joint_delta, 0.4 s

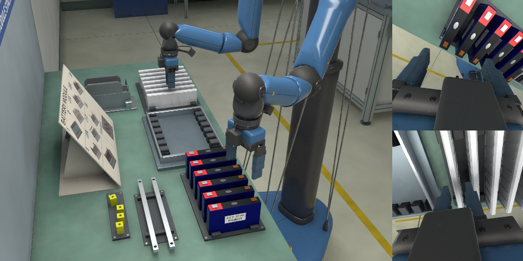R joints 22 -6 114 0 -109 -2, 370 -335 101, 0 0 -100, -34 -94 0, 28. L joints 16 29 85 0 -115 -16, 573 360 198, 0 0 -100, 0 -100 0, 94. Torso joints 832. Base. Camera 1218 1067 895, -48 -70 -53, -82 57 0

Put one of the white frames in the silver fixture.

R495493501500506509500 L500500501500500500500 B500500500
